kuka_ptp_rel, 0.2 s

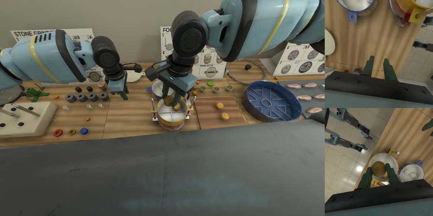R joints 125 29 -99 117 109 -75 -45, 367 -55 229, -13 15 -98, 77 64 0, 38. L joints 111 33 -97 104 88 -83 -22, 470 133 147, 0 0 -100, -100 5 0, 27. Torso joints 457. Base. Head -6 60. Camera 149 -6 556, 49 -5 -87, -10 -99 0

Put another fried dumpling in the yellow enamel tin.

R: PTP_REL {A1 -4.40, A2 -1.04, A3 -2.56, A4 -0.26, A5 -4.81, A6 2.78, A7 0.63}
R: GRIP(36.9)
L: PTP_REL {A1 -1.02, A2 -0.26, A3 -0.49, A4 -0.57, A5 -0.35, A6 0.58, A7 -0.27}
SET_torso({t1 4.6})
